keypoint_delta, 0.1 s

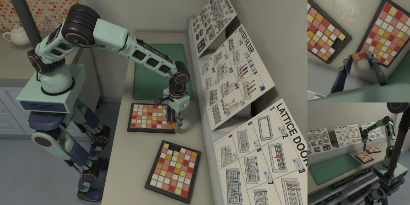R 94 756 594, 0 100 0, -62 0 78, 49. Base. Camera 835, 1 73 69, 100 -1 0

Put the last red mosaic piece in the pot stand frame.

R501502474503500512497500488 B500500500
